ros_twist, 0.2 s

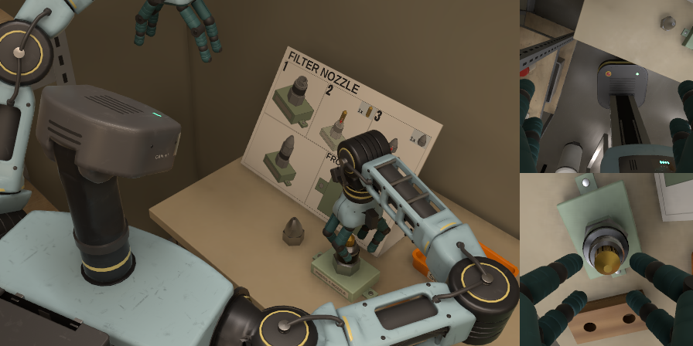R 470 -213 112, 4 -1 -100, 76 -65 4, 37, tips 18 -26 131, 19 27 131, -19 25 131, -19 -25 131. L 474 142 448, 0 0 -100, 0 -100 0, 112, tips 19 66 131, 19 -66 131, -19 -66 131, -19 66 131. Base. Camera -373 -413 992, 70 33 -64, 43 -90 0

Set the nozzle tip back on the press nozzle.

right_twist: {linear: {x: 0.003, y: 0.001, z: 0.022}, angular: {x: 0.00, y: 0.00, z: 0.00}}
right_gripper: {position: 0.045}
right_thumb: {thumb_x: 0.000, thumb_y: -0.028, thumb_z: 0.000}
right_index: {index_x: 0.000, index_y: 0.025, index_z: 0.000}
right_middle: {middle_x: 0.000, middle_y: 0.026, middle_z: 0.000}
right_ring: {ring_x: 0.000, ring_y: -0.025, ring_z: -0.002}
left_twist: {linear: {x: 0.000, y: 0.000, z: 0.000}, angular: {x: 0.00, y: 0.00, z: 0.00}}
left_gripper: {position: 0.112}
left_thumb: {thumb_x: 0.000, thumb_y: 0.000, thumb_z: 0.000}
left_index: {index_x: 0.000, index_y: 0.000, index_z: 0.000}
left_middle: {middle_x: 0.000, middle_y: 0.000, middle_z: 0.000}
left_ring: {ring_x: 0.000, ring_y: 0.000, ring_z: 0.000}
cmd_vel: {linear: {x: 0.000, y: 0.000}, angular: {z: 0.00}}
